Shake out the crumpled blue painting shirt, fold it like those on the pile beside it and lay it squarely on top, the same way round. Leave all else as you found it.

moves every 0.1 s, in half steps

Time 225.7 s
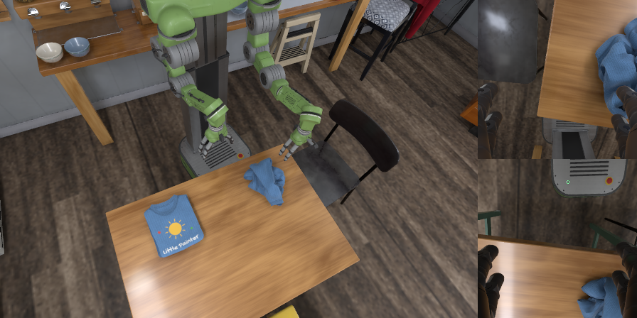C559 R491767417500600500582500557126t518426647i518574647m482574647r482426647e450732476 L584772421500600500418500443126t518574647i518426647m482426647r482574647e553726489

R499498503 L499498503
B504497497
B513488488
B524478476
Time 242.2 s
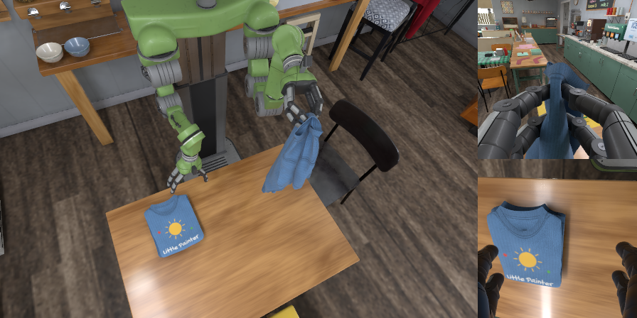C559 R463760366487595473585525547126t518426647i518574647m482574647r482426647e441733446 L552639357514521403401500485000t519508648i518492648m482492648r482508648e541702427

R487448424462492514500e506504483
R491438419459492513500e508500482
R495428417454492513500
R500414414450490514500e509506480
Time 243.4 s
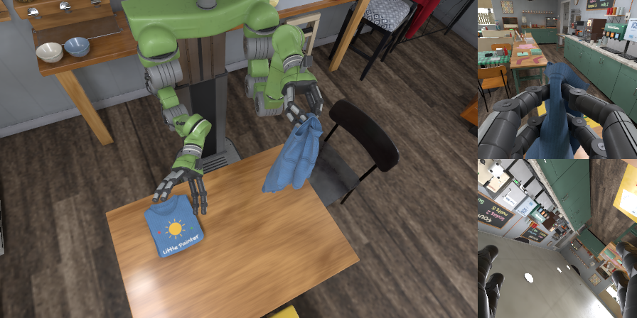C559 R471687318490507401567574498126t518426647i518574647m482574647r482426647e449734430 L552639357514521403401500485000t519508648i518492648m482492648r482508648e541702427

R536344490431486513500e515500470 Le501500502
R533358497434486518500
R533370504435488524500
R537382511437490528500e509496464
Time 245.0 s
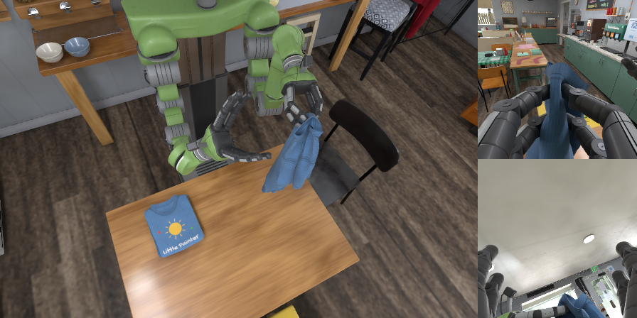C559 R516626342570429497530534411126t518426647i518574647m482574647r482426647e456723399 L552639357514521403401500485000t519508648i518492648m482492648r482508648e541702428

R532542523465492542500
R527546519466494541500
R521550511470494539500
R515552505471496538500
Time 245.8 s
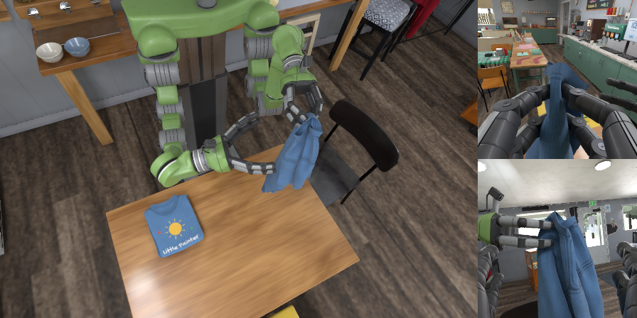C559 R524649345595480522525509403126t518426647i518574647m482574647r482426647e453714387 L552639357514521403401500485000t519508648i518492648m482492648r482508648e541702428

R494540490483500526500
R492534491486500523500
R492530491486500520500
R490526492488500519500
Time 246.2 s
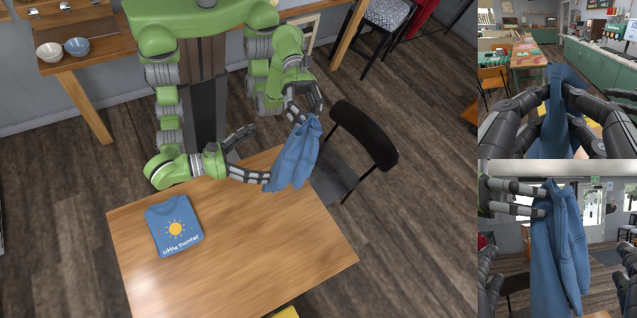C559 R522658342597499523523502403126t518426647i518574647m482574647r482426647e452711384 L552639357514521403401500485000t519508648i518492648m482492648r482508648e541702428

R491520493490500515500
R495514496493502511500
R496508498495502508500
R497504499496500505500
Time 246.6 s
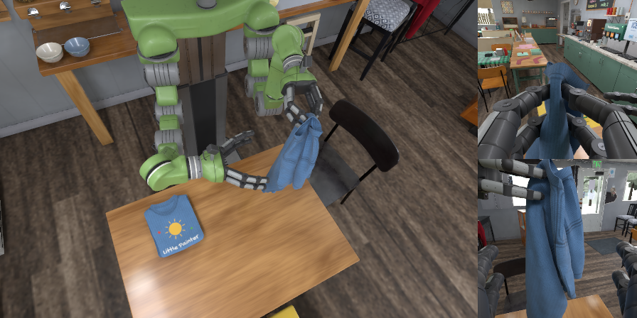C559 R521662340597508523523498403126t518426647i518574647m482574647r482426647e451709383 L552639357514521403401500485000t519508648i518492648m482492648r482508648e541702428

hold
hold
R500500504
hold
Rt500501501i500498501m500498501r500502501
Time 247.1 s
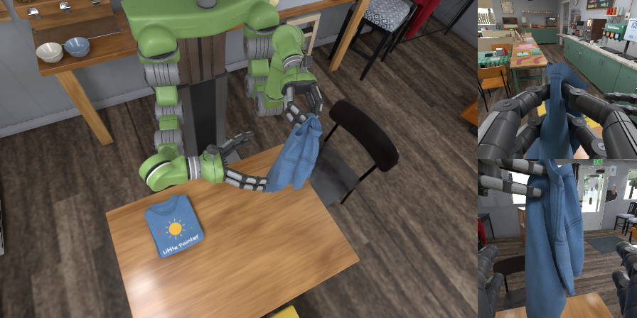C559 R521662340597509523523498403126t518426647i518574647m482574647r482426647e451709382 L552639357514521403401500485000t519508648i518492648m482492648r482508648e541702428

R502498503t500507502i500490503m500490503r500510503
R504498502t500504500i500496500m500496500r500504500
R507498503t500503499i500498499m500498499r500502499
Rt500501498i500500498m500500498r500500498
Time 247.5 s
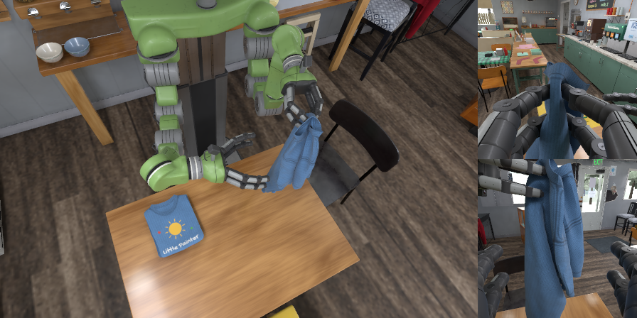C559 R522662340597509523523498403121t518431647i518568647m482568647r482432647e452708382 L552639357514521403401500485000t519508648i518492648m482492648r482508648e541702428

R505498504t500503499i500498499m500498499r500502499
R507498503t500504500i500496500m500496500r500504500
R508500505t500504500i500496500m500496500r500504500
R508500505t500504500i500496500m500496500r500504500
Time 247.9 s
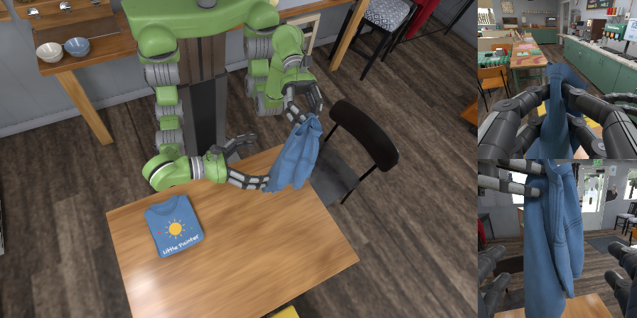C559 R523663340597509523523498403112t518436647i518564647m482564647r482436647e452708382 L552639357514521403401500485000t519508648i518492648m482492648r482508648e541702428

R508498505i500496500m500496500r500504500
R508498505t500502500i500496500m500496500r500504500
R509498504t500503500i500496500m500496500r500504500
R509498504t500503500i500496500m500496500r500504500
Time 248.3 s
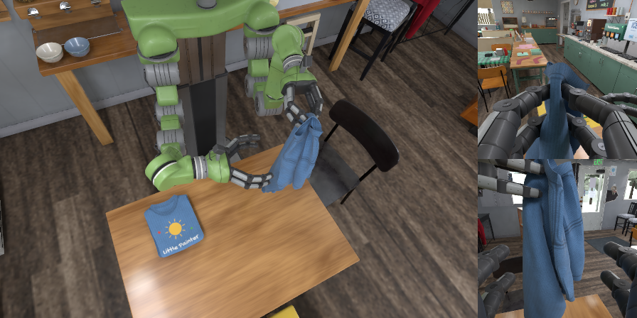C559 R525662340597509523523498403103t518440647i518559647m482559647r482441647e453708382 L552639357514521403401500485000t519508648i518492648m482492648r482508648e541702428

R509500504t500503500i500496500m500496500r500504500
R509500504t500507500i500496500m500496500r500504500
R509498504t500503500i500496500m500496500r500504500
R510498506t500507500i500496500m500496500r500504500
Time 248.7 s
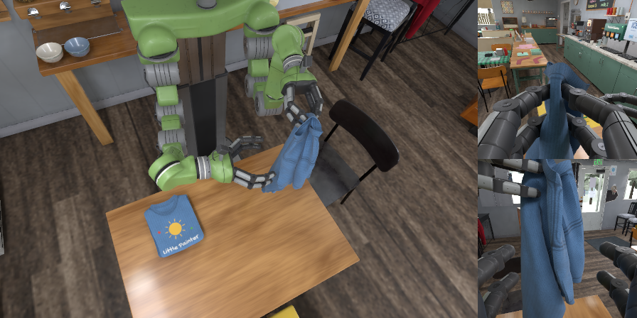C559 R527663341597509523523498403093t518445647i518554647m482554647r482446647e454708382 L552639357514521403401500485000t519508648i518492648m482492648r482508648e541702428

R510498506t500502500i500496500m500496500r500504500
R510498506t500506500i500496500m500496500r500504500
R512498505t500506500i500496500m500496500r500504500
R512498505t500506500i500496500m500496500r500504500
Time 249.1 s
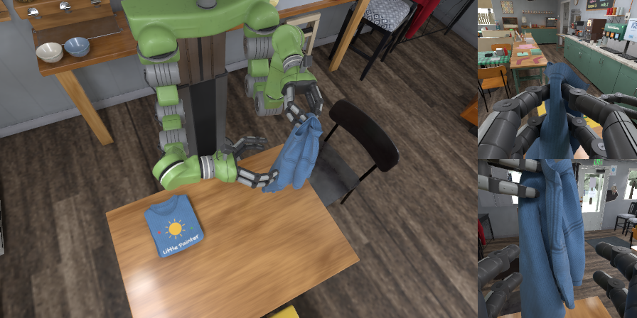C559 R529663341597509523523498403082t518452647i518550647m482550647r482450647e456708383 L552639357514521403401500485000t519508648i518492648m482492648r482508648e541702428

R512498505t500506500i500495500m500495500r500504500
R512500505t500507500i500495500m500495500r500505500
R512500505i500495500m500495500r500505500
R511498507t500506500i500495500m500495500r500505500
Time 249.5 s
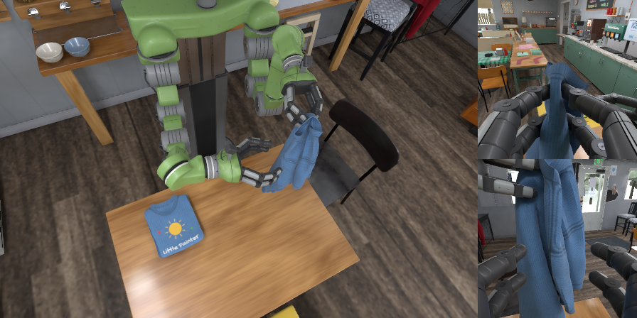C559 R532663341597509523523498403069t518459647i518544647m482544647r482455647e457708383 L552639357514521403401500485000t519508648i518492648m482492648r482508648e541702428

R511498507i500495500m500495500r500505500
R512500505t500504500i500495500m500495500r500505500
R512500505t500504500i500495500m500495500r500505500
R513498506t500505500i500495500m500495500r500505500
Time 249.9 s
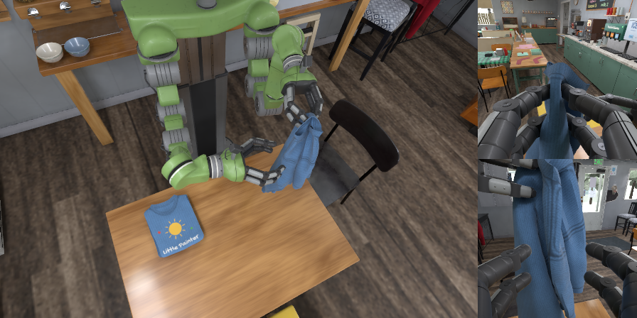C559 R534663342597509523523498403058t518465647i518539647m482539647r482461647e458708383 L552639357514521403401500485000t519508648i518492648m482492648r482508648e541702428

R513498506t500504500i500495500m500495500r500505500
R512498505t500505500i500495500m500495500r500505500
R512500505t500504500i500495500m500495500r500505500
R513500506t500505500i500495500m500495500r500505500
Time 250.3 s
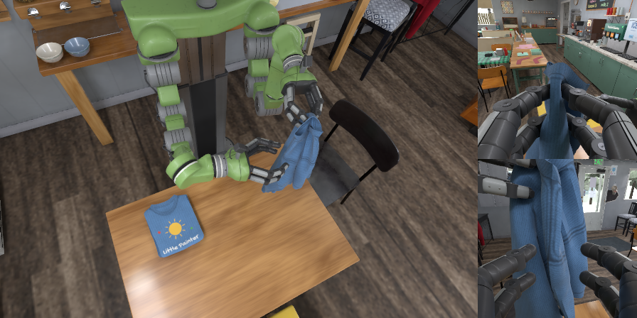C559 R537663342597509523523498403047t518470647i518533647m482533647r482467647e460708383 L552639357514521403401500485000t519508648i518492648m482492648r482508648e541702428

R513500506t500504500i500495500m500495500r500505500
R513500506t500503500i500495500m500495500r500505500
R513500506i500495500m500495500r500505500
R515500505t500505499i500492498m500492498r500508498
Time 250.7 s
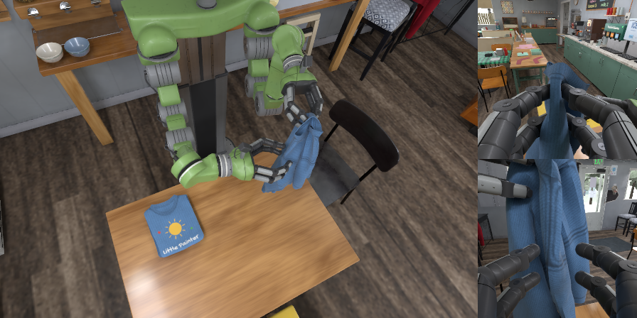C559 R540663343597509523523498403037t518474647i518528647m482527647r482472647e461708384 L552639357514521403401500485000t519508648i518492648m482492648r482508648e541702428

R516500507t500501500i500498500m500498500r500502500
R518500508i500499500m500499500r500501500
R518500508
R516500507
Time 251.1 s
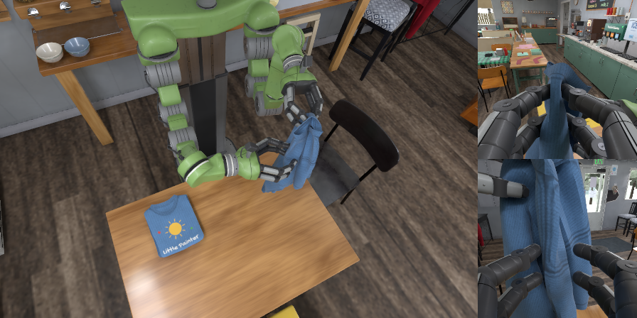C559 R544663344597509523523498403034t518475647i518525646m482525646r482474646e463708384 L552639357514521403401500485000t519508648i518492648m482492648r482508648e541702428

R513500506
R509500507
R503498505
hold
R499498503
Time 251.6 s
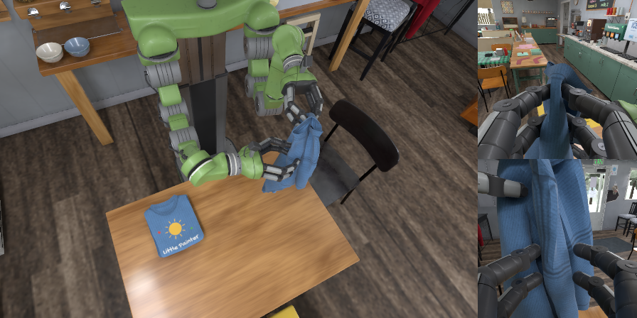C559 R546664344597509523523498403034t518475647i518525646m482525646r482474646e464709384 L552639357514521403401500485000t519508648i518492648m482492648r482508648e541702428

hold
hold
hold
R499498505
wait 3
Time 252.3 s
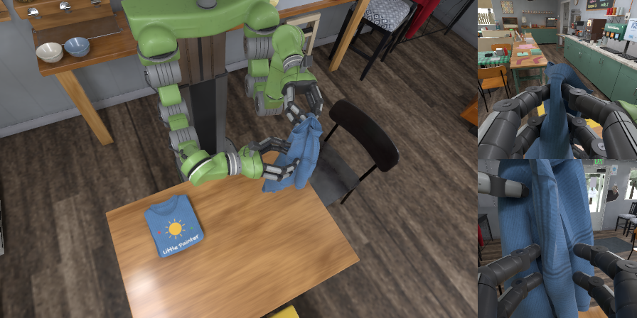C559 R546664345597509523523498403034t518475647i518525646m482525646r482474646e464709385 L552639357514521403401500485000t519508648i518492648m482492648r482508648e541702428

hold
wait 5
R499498505t500497500i500502500m500502500r500498500
R498498508i500503500m500503500r500497500
R498498508t500495500i500505500m500505500r500495500
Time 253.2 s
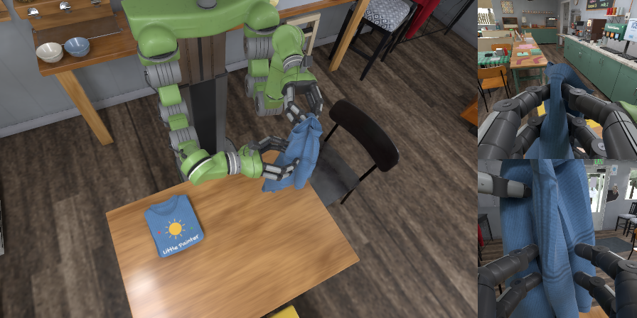C559 R545664345597509523523498403039t518472647i518527647m482527647r482472647e464709385 L552639357514521403401500485000t519508648i518492648m482492648r482508648e541702428

R498498508t500498500i500503500m500503500r500498500
R499498510t500495500i500505500m500505500r500495500
hold
R501498506
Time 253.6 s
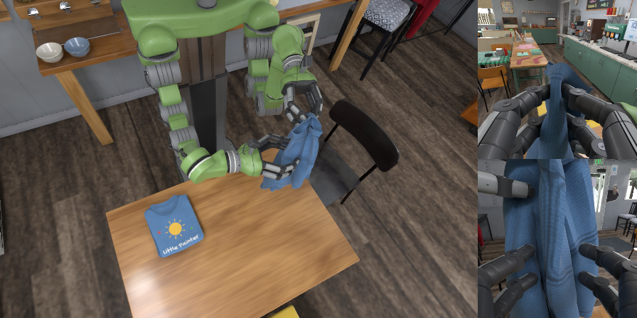C559 R545663346597509523523498403049t518467647i518532647m482532647r482468647e464709385 L552639357514521403401500485000t519508648i518492648m482492648r482508648e541702428

R503500505
R505500504
hold
R502498503
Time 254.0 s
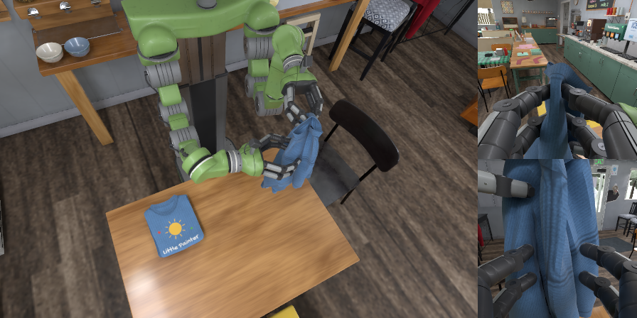C559 R546664346597509523523498403050t518467647i518533647m482533647r482467647e464710385 L552639357514521403401500485000t519508648i518492648m482492648r482508648e541702428

hold
hold
hold
hold
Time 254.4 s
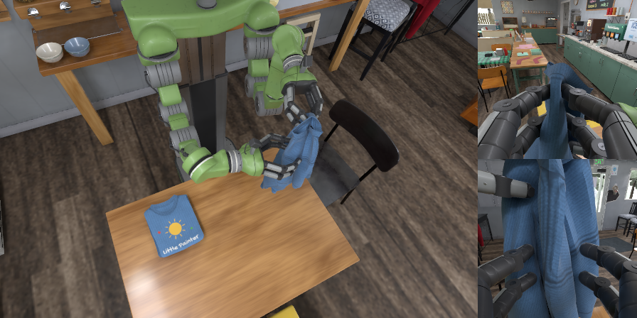C559 R546664346597509523523498403050t518467647i518533647m482533647r482467647e465709385 L552639357514521403401500485000t519508648i518492648m482492648r482508648e541702428

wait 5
Rt500505500i500495500m500495500r500505500
hold
Rt500505500i500495500m500495500r500505500
Rt500505500i500495500m500495500r500505500
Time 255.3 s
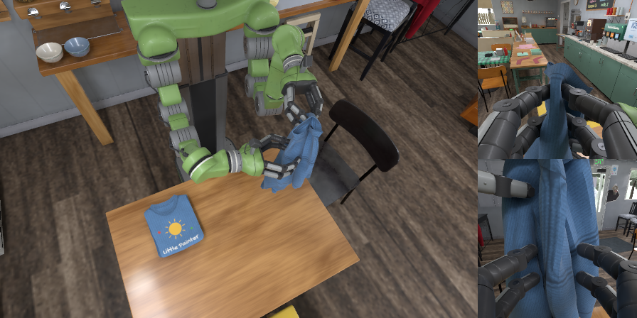C559 R546664346597509523523498403041t518472647i518528647m482528647r482471647e465709385 L552639357514521403401500485000t519508648i518492648m482492648r482508648e541702428

Rt500505500i500495500m500495500r500505500
Rt500505500i500495500m500495500r500505500
Rt500505500i500495500m500495500r500505500
Rt500505500i500495500m500495500r500505500
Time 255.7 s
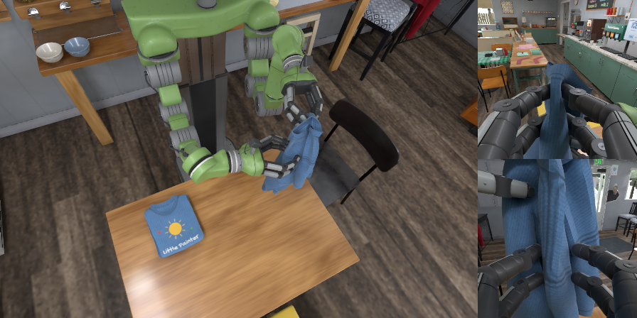C559 R546664346597509523523498403029t518478647i518523647m482523647r482477647e465709385 L552639357514521403401500485000t519508648i518492648m482492648r482508648e541702428

Rt500505500i500495500m500495500r500505500
Rt500505500i500495500m500495500r500505500
Rt500505500i500495500m500495500r500505500
Rt500505500i500495500m500495500r500505500
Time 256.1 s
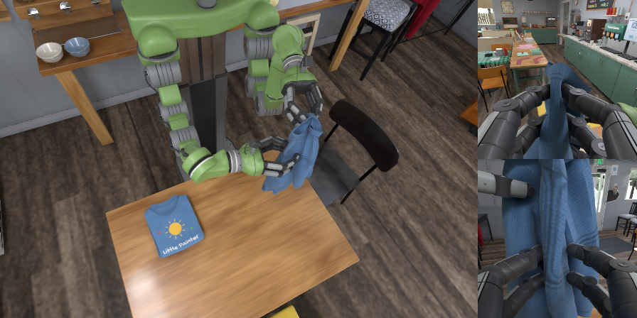C559 R546664346597509523523498403017t518484647i518517647m482517647r482483647e465709385 L552639357514521403401500485000t519508648i518492648m482492648r482508648e541702428

Rt500505500i500495500m500495500r500505500
Rt500505500i500495500m500495500r500505500
Rt500505500i500495500m500495500r500505500
Rt500505500i500495500m500495500r500505500
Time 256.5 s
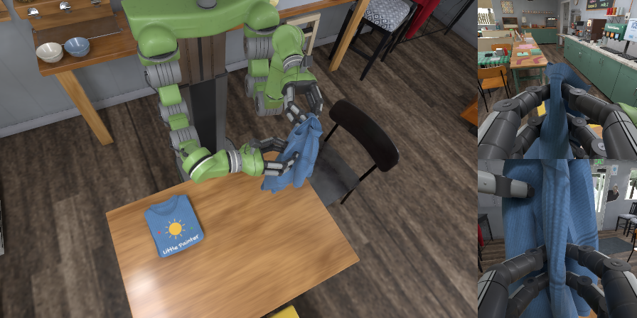C559 R546664346597509523523498403005t518490647i518511647m482512647r482488647e465709385 L552639357514521403401500485000t519508648i518492648m482492648r482508648e541702428

Rt500505500i500495500m500495500r500505500
Rt500505500i500495500m500495500r500505500
Rt500506500i500494500m500494500r500506500
Rt500507499i500492499m500493499r500507499
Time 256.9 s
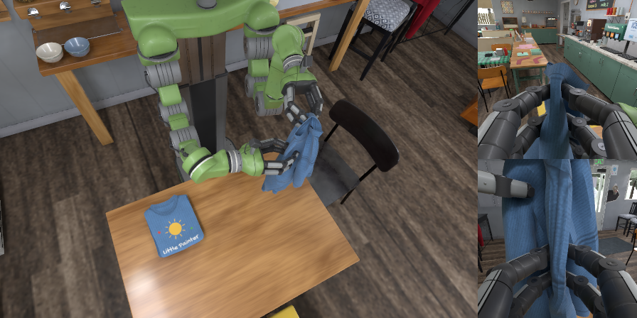C559 R546664346597509523523498403001t518493648i518510648m482509648r482491648e465709385 L552639357514521403401500485000t519508648i518492648m482492648r482508648e541702428

Rt500503499i500496499m500492499r500508499
Rt500509496i500488495m500489495r500511495
Rt500519490i500473486m500474486r500526486
Rt500528483i500461475m500462474r500538474
Rt500531480i500457470m500458470r500541470
hold
Rr500541471
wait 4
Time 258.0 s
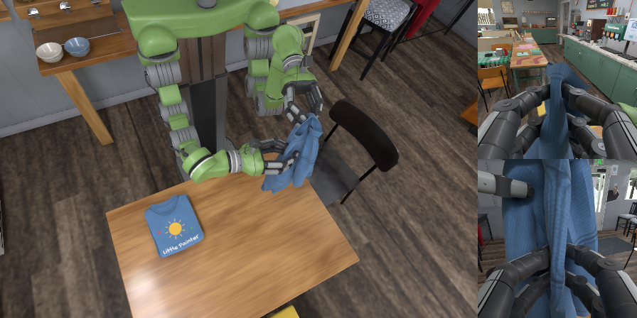C559 R546664346597509523523498403000t518494648i518509648m482508648r482492648e465709385 L552639357514521403401500485000t519508648i518492648m482492648r482508648e541702428

R493494500496502505500
R488490495489504509500
R484484496484506512500
R481482495481506516500
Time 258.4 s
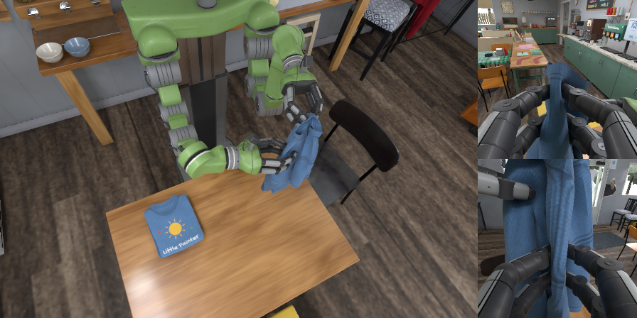C559 R544662345597518519520491403000t518494648i518509648m482508648r482492648e464706384 L552639357514521403401500485000t519508648i518492648m482492648r482508648e541702428

R479482492480506517500
R479480492478508518500
R479480492478508518500
R477480493478508518500
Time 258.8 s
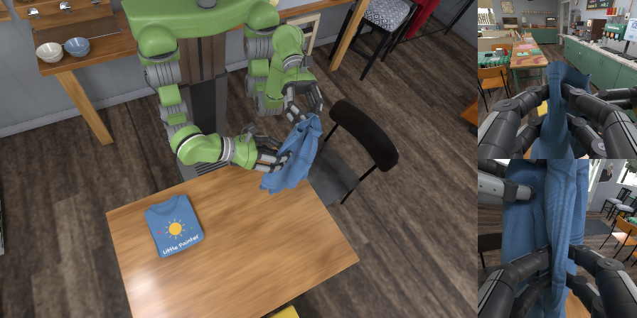C559 R539658342594532510517478404000t518494648i518509648m482508648r482492648e464699382 L552639357514521403401500485000t519508648i518492648m482492648r482508648e541702428

R479482492480508517500
R480482493480506517500
R484484496483506515500e502472492
R486486497488506512500e502480492
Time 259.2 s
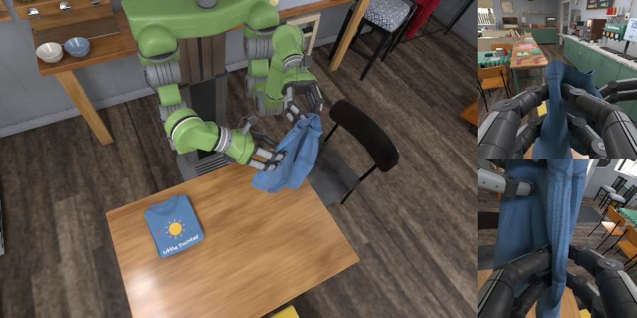C559 R535655340590543500516467407000t518494648i518509648m482508648r482492648e464692381 L552639357514521403401500485000t519508648i518492648m482492648r482508648e541702428

R492492498492504507500
hold
hold
hold
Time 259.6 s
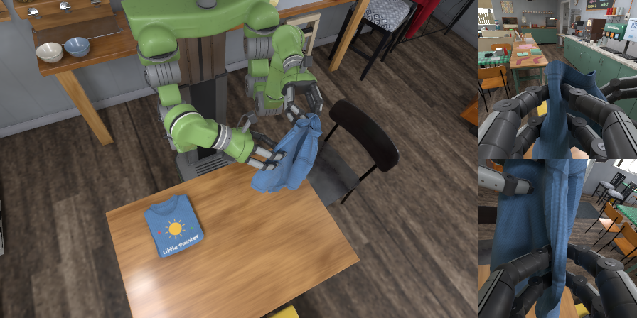C559 R534655339589545498516465407000t518494648i518509648m482508648r482492648e464691381 L552639357514521403401500485000t519508648i518492648m482492648r482508648e541702428

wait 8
Lt500475485i500535477m500534478r500464476
Lt500489493i500517490m500517490r500482489
Lt500501498i500500497m500500498r500499497
Lt500503499i500496499m500497499r500503498
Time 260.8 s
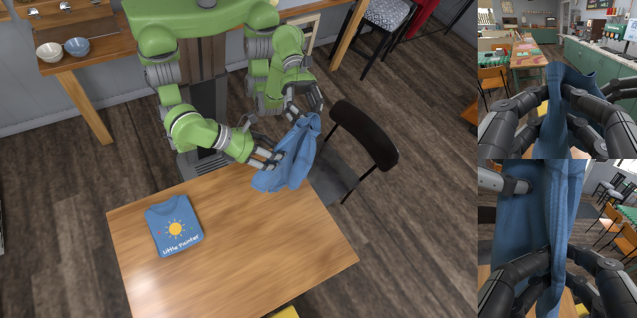C559 R534655339589545498516465407000t518494648i518509648m482508648r482492648e464691381 L552639357514521403401500485001t519509646i518492647m482492647r482510647e541702428

Li500496499m500496499
Lt499503501i500496500
Lt500504500i500496500m500495500r500504499
Lt500503500r500503500
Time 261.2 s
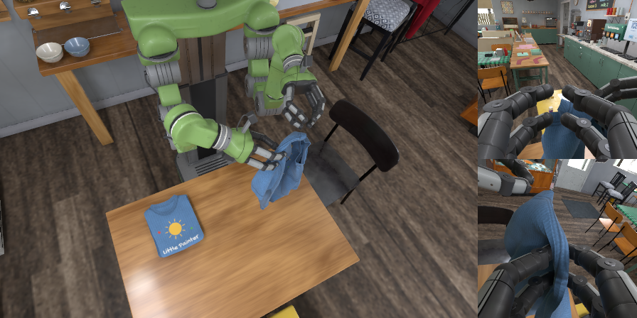C559 R534655339589545498516465407000t518494648i518509648m482508648r482492648e464691381 L552639357514521403401500485010t518513647i518487646m482487646r482513646e541702428

Lm500498500
Lt500502500i500498500m500498500r500502500
Lt500503500i500497500m500497500r500503500
hold
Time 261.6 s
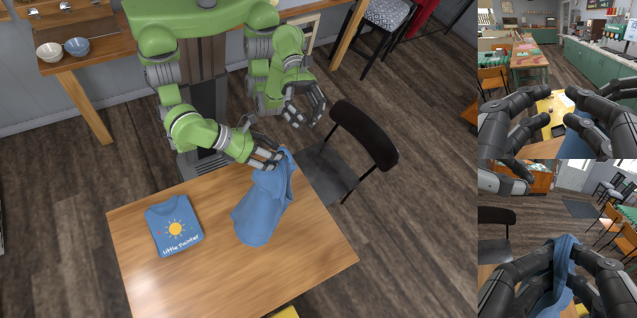C559 R534655339589545498516465407000t518494648i518509648m482508648r482492648e464691381 L552639357514521403401500485015t519516646i518485646m482484646r482515646e541702428

hold
Lt500502500i500498500m500498500r500502500
L500498507t500503500i500497500m500497500r500503500
R499498503498500501500 L499498510t500502500i500498500m500499500r500502500
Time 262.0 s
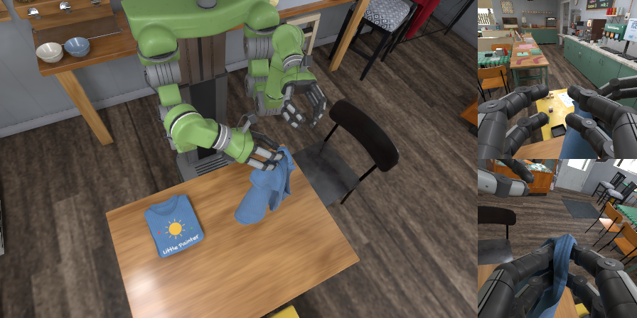C559 R534655339589545498516465407000t518494648i518509648m482508648r482492648e464691381 L552639357514521403401500485021t519519646i518482646m482481646r482518646e541702428

R499498503495502503500 L497496514t500504500i500495500m500496500r500505500
R498498504493506504500 L495494519t500502500i500498500m500498500r500502500
R497498502491508505500 L495494524t500506500i500494500m500494500r500506500
R496498500490508506500 L496494525t500502500i500498500m500498500r500502500
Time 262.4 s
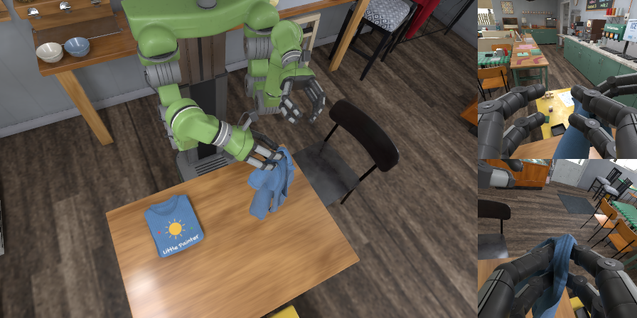C559 R533655339587548492513461409000t518495648i518509648m482508648r482492648e464690382 L551638361514521403401500485030t519523647i518478647m482477647r482522646e541701429

R496498500488510507500 L498494524t500506500i500493500m500494500r500507500
R494496501486512508500 L499494522t500501500i500498500m500498500r500502500
R493496500485514509500 L502498520t500504500i500495500m500495500r500505500
R493498500485514509500 L505500520t500502500i500498500m500498500r500502500
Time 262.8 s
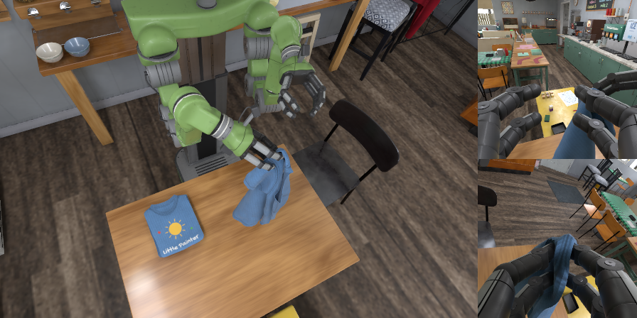C559 R532655338583552479507452412000t518495648i518509648m482508648r482492648e466691384 L551638365514521403401500485038t519527647i518473647m482473647r482527646e541701431

R493498500483514510500 L509502523t500503500i500497500m500497500r500503500
R493496500481514511500 L513500522
R495496499481516511500 L517502525t500502500i500498500m500498500r500502500
R495498499481516511500 L520504525m500498500
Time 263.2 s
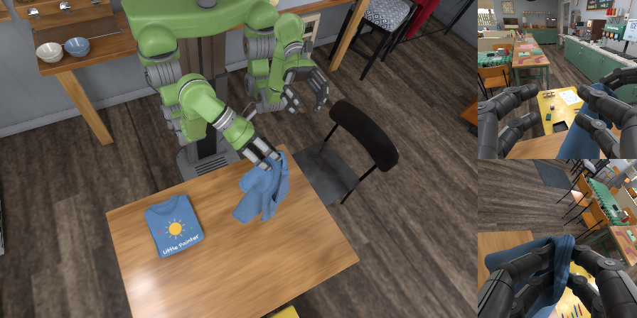C559 R530655336576554463502441419000t518495648i518509648m482508648r482493648e469691386 L554638369514521403401500485043t519529647i518471647m482471647r482529647e544701433

R493498500482516513500 L523504526t500502500i500498500m500498500r500502500
R492496498482516513500 L524502525
R492496498481516511500 L524504525i500498500m500498500r500502500
R493498500481516511500 L523504523t500501500
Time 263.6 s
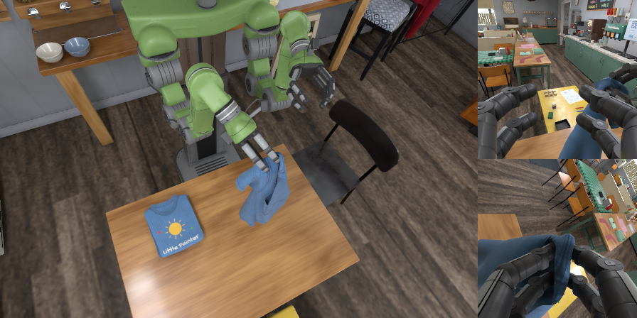C559 R529654335566554448499431428000t518495648i518509648m482508649r482493648e474693389 L560639374514521403401500485046t519531647i518469647m482469647r482531647e549703435

R493498500483516510500 L523504523t500501500
R493498500483514510500i500458471 L522504522502500499500t500502500i500498500m500498500r500502500
R495500499485514509500 L520504518
R495500499486512508500 L519504517
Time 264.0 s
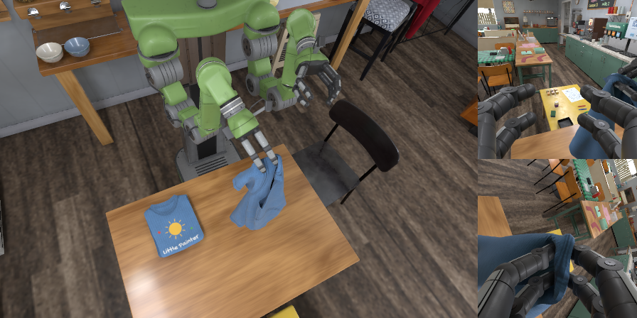C559 R527654334556552435497423436000t518495648i518509648m482508649r482493648e479696391 L565641378514522403401500485049t519533647i518467647m482467647r482533646e555703438

R495498499490508506500e511508503 L512504512e521506499
hold
hold
hold
